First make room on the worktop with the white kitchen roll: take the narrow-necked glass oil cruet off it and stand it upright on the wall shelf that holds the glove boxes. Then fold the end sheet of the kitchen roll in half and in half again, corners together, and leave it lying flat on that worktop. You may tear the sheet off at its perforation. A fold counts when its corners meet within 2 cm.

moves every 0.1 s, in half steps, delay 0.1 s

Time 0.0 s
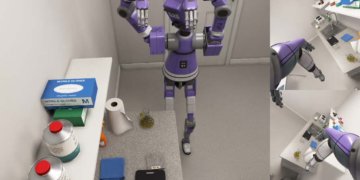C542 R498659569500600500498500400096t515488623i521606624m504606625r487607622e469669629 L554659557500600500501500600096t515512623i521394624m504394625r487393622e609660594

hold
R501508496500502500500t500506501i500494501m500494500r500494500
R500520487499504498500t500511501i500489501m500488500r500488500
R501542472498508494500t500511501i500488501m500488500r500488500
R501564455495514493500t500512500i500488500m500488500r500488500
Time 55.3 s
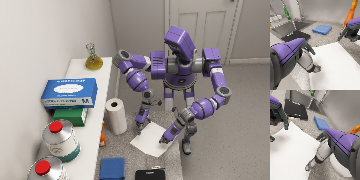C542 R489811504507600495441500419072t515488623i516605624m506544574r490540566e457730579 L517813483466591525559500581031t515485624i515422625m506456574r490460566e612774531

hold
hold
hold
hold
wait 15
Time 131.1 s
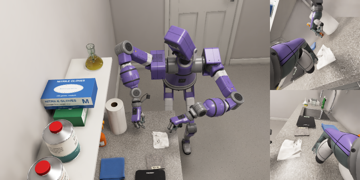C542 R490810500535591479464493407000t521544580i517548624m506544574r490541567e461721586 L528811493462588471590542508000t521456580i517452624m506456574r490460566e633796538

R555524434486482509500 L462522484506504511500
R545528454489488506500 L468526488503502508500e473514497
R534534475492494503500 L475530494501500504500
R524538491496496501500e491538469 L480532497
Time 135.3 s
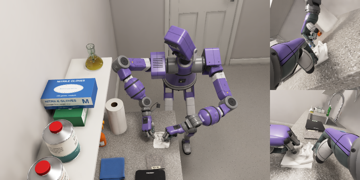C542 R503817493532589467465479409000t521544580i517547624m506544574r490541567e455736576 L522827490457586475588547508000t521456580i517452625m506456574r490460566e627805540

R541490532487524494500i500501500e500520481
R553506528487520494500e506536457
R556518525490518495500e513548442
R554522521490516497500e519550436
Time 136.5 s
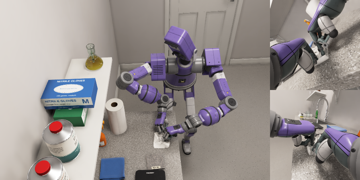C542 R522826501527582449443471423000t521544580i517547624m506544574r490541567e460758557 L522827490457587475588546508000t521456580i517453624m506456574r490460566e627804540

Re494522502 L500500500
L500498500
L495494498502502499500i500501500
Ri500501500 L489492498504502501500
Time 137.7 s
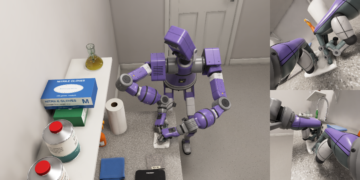C542 R522827501527582449443470423000t521544580i517548625m506544574r490541567e459761557 L513826487455588487588547508000t521456581i518453624m506456574r490460566e613803537

L481502483i499499500
L479502482
Ri500501500 L479500484
L479500484
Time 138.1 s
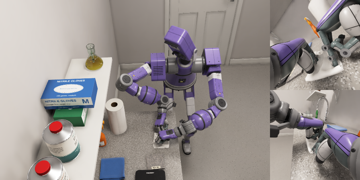C542 R522827501527582449443470423000t521544580i517549625m506544574r490541567e459761557 L509826483455588487588547508000t521456580i518455624m506456574r490460566e607801536

Ri500499500 L481502483500500500500
L479502484
Ri500498499 L481500483
L482500485i499497501e474482499
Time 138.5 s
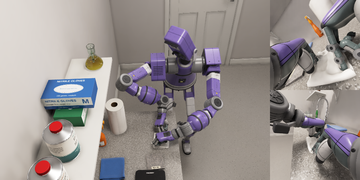C542 R522827501527581449443470423000t521544580i517549625m506544574r490541567e459761557 L504827480455588487588547508000t521456580i518455624m506456574r490460566e600799536

L488500490i500498501e482484498
Ri501496499 L494500494e490488497
Ri501495499 L497500497
hold
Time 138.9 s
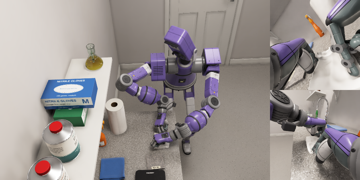C542 R522827501527581449443470423000t521544580i517548625m506544574r490541567e459761557 L502827478455588487588547508000t521456581i518453624m506456574r490460566e597797536

Ri500499499
hold
hold
R500502500 L500496500
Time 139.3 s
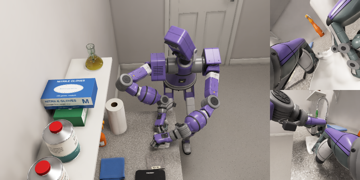C542 R522827501527582449443471423000t521544580i518545624m506544574r490541567e459761557 L502826478455588487588547508000t521456581i518453624m506456574r490460566e597797536

L499488498
L499478496e504476492
Ri499502501 L498468494e506466492
L504464494e511466490
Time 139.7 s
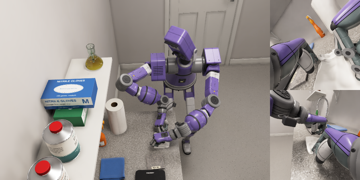C542 R522827501527582449443471423000t521544580i518546624m506544574r490541567e459761557 L502822478455588486588547508000t521456581i518453624m506456574r490460566e597792535

L511464496e517468489
Ri499503501 L525470498499500503500
L540478500
Ri499503501 L559488504498498501500
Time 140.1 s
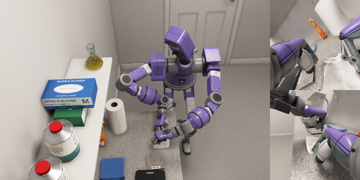C542 R522827501527581449444471423000t521544580i517547624m506544574r490541567e459761557 L507816477454588486588547508000t521456581i518453624m506456574r490460566e605788533

L568492505496498501500
L574492505497498503500
L572492506
L570494505499500503500
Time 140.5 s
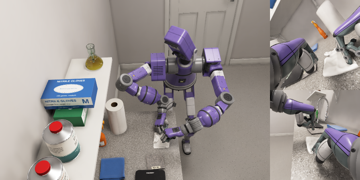C542 R522827501527581449444471423000t521544580i517548625m506544574r490541567e459761557 L522814478453587483587549508000t521456581i518453624m506456574r490460566e622789533

L561496504498500501500
Ri499502501 L541496502498500501500
L526496501
L511500500500500500500
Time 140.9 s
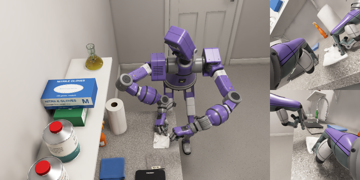C542 R522827501527582449444471423000t521544580i517548624m506544574r490541567e459761557 L531813479452586481586550507000t521456581i518453624m506456574r490460566e631790535

hold
L500502500
hold
Ri499503501
R499494498
R499482498
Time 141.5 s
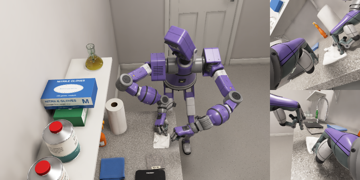C542 R522827501527582449444471423000t521544580i517548625m506544574r490541567e459760557 L532813479452586481586550508000t521456581i518453624m506456574r490460566e631790535

R499462498
R497450497501500502500i500498500
R486452486507498502500
R475460473514496503500 L497502499
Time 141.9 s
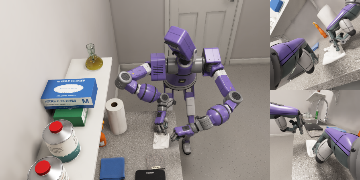C542 R522819500527582450444471423000t521544580i517549625m506544574r490541567e457755562 L532813479452586481586550508000t521456581i518453624m506456574r490460566e631790535

R459474457519492506500i500499500 L487506500
R449484446524490508500 L477510502499500498500
R447494442524492506500 L467516501
R450498444521494505500 L460518502501500497500
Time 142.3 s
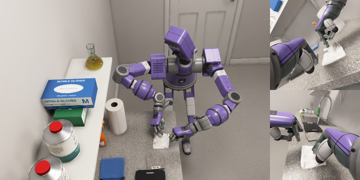C542 R513815491525590464449481416000t521544580i517548625m506544574r490541567e454749568 L529814479453586481587549507000t521456581i518453624m506456574r490460566e628790535

R456508448514494503500 L458520502501500497500
R460512455 L460518502501500496500
R472514470501500502500 L470514500
R483508483 L481506500
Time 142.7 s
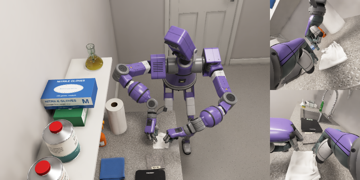C542 R504816481525593473452487413000t521544580i517548624m506544574r490541567e455749567 L520818480455587482588547508000t521456581i518453624m506456574r490460566e620790533

R495504491
hold
hold
hold
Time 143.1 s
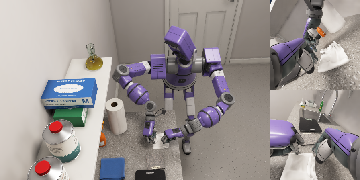C542 R503817480524593473452487413000t521544580i517548624m506544574r490541567e455749566 L519819480455587482588547508000t521456581i518453624m506456574r490460566e619790533

R497504499506498498500 L498502501
R497510497511496496500 L496506501
R495518493519494493500 L492512503
R495524493523492492500 L493514505
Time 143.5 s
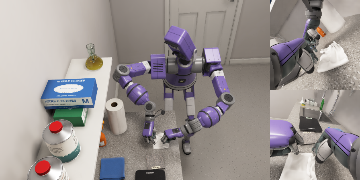C542 R502819479526594478454493412000t521544580i517548624m506544574r490541567e456749565 L518820480455587482588547508000t521456581i518453624m506456574r490460566e619791533

R495524493522490490500 L493516505
R498524494518492491500 L493516505
R499522496511496494500 L496516501
R499520498506498498500 L498514501
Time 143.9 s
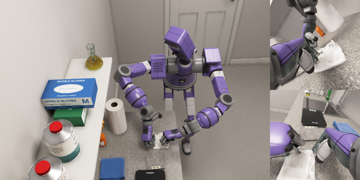C542 R502824479533594494459509409000t521544580i517548624m506544574r490541567e458749563 L517823481455587482588547508000t521456581i518453624m506456574r490460566e618793534

R500516500 L500514500
R500512500 L500512500
L500510500
Ri500501500 L502508499
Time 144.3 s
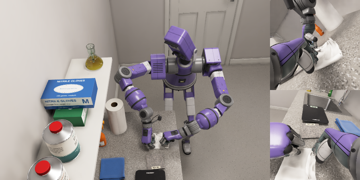C542 R502827478533594496460510409000t521544580i517547624m506544574r490541567e458750562 L517826481455587482588547508000t521456581i518453624m506456574r490460566e618794534

L503506497
Ri500502501 L505504496
L506502498
L508502497i499500500
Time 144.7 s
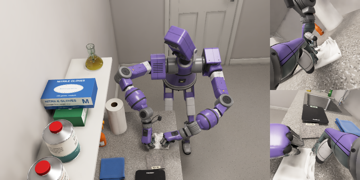C542 R502827478533594496460510409000t521544580i518546624m506544574r490541567e458750562 L517827480455587482588547508000t521456581i518452625m506456574r490460566e618795534

Ri499503501 L507502495
L507502495
Ri499504501 L507502495
L507502495
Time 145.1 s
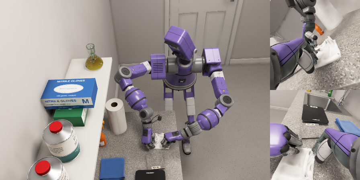C542 R502827479533594495460510409000t521544580i517547624m506544574r490541567e458750562 L519827480455587482588547508000t521456581i517451625m506456574r490460566e619795535

L507500495i500502499
Ri499505501 L507500495i500503499
L505500496
hold
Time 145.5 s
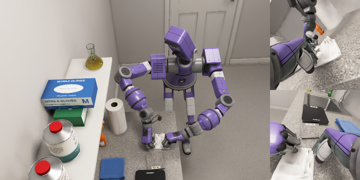C542 R502827479533594496460510409000t521544580i517546624m506544574r490541567e458750562 L520827479455587482588547508000t521456581i517451625m506456574r490460566e619795535

hold
Ri499506502 Li500502499
hold
Li500502499
Ri499506502
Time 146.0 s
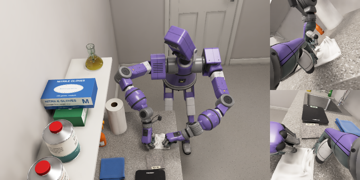C542 R502827479533594496460510409000t521544580i517547624m506544574r490541567e458750562 L520827479455587482588547508000t521456581i517453624m506456574r490460566e619795535

Li500503499
hold
hold
Li500501500
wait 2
Ri499506502
R497502499
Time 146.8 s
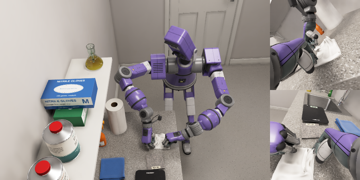C542 R502827479533594496460510409000t521544580i517548624m506544574r490541567e458750562 L520827479455587482588547508000t521456581i517453624m506456574r490460566e619795535

R497496497
R495486493498500501500
R497472492490500501500i499504501
R501460497482498502500i500497499e484498521
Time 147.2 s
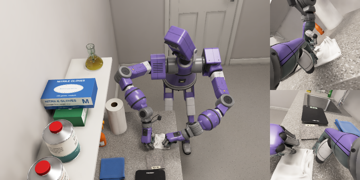C542 R501824477533594493460507409000t521544580i516553626m506544574r490541567e458749563 L520827479455587482588547508000t521456581i517453624m506456574r490460566e619795535

R510460503478498504500i501495499e479504525 L500502500i500499500
R518464508475498502500e482504521
R533478514484498502500e493502509
R543494521492498501500i500499500e503498497 Li500501500
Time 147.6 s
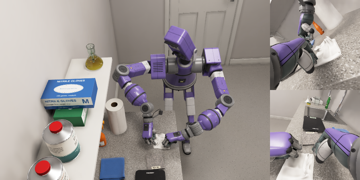C542 R505816479531593479461493408000t521544580i517547624m506544574r490541567e454749567 L520827479455587482588547508000t521456581i517452624m506456574r490460566e619795535

R540514516e508506487 Li500503499
R527526510e507510485 Li500501499
R513536506
R503538503
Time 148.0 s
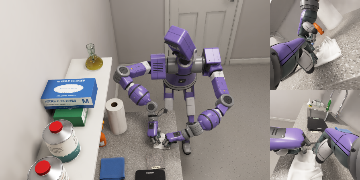C542 R511821481531593478461491408000t521544580i517548625m506544574r490541567e456751564 L520827479455587482588547508000t521456581i517453624m506456574r490460566e619795535

R496532501 Li500501500
R489524500 Li500502499
R483516500 Li501504498
R480510499 Li501505498
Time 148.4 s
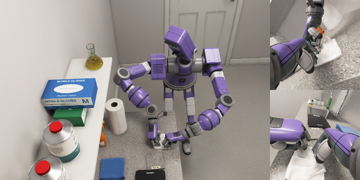C542 R509826481531593479461492408000t521544580i517548625m506544574r490541567e455754564 L520827479455587482588547508000t521456581i518454623m506456574r490460566e619795535

R478502499 Li501506498
R478502499 Li501507497
R478502499 Li501508497
R480502499 Li501507497
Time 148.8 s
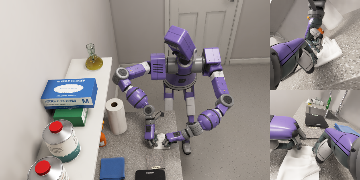C542 R505827481531592478461492408000t521544580i517547624m506544574r490541567e453755566 L520827479455587482588547508000t521456581i518457622m506456574r490460566e619795535

R485504499 L502502499i501507497
R491504499i500502501
hold
Ri499503501
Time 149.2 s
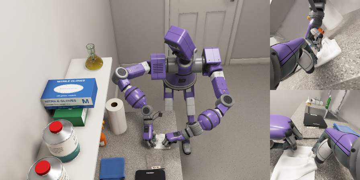C542 R503827481531592478462492408000t521544580i518547624m506544574r490541567e452755567 L520826479455587482588547508000t521456580i518459622m506456574r490460566e619795535

R498502501i499503501
Li501504498
hold
R500494500i499503501
R501482502 Li500503498
R510466505i500501500
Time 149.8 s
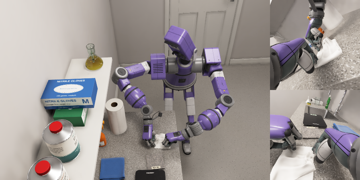C542 R503825481531593478461492408000t521544580i517550625m506544574r490541567e452754568 L520826479455587482588547508000t521456581i519460621m506456574r490460566e619795535

R521454512i500498500
R535464515
R545482518
R541510513
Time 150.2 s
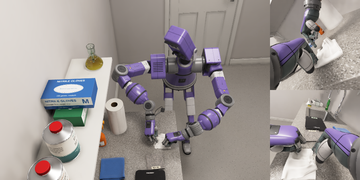C542 R509818484531592478461491408000t521544580i517547624m506544574r490541567e453750568 L520826479455587482588547508000t521456581i519460621m506456574r490460566e619795535

R527530510
R508538506
R497532503
R487524505
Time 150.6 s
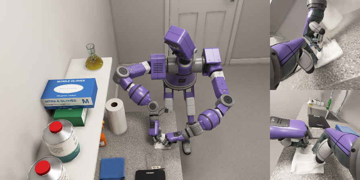C542 R512825486531593478461492408000t521544580i517547624m506544574r490541567e455753565 L520826479455587482588547508000t521456581i519460621m506456574r490460566e619795535

R481514507
R477508508
R477504508 Li500502499
R475500507
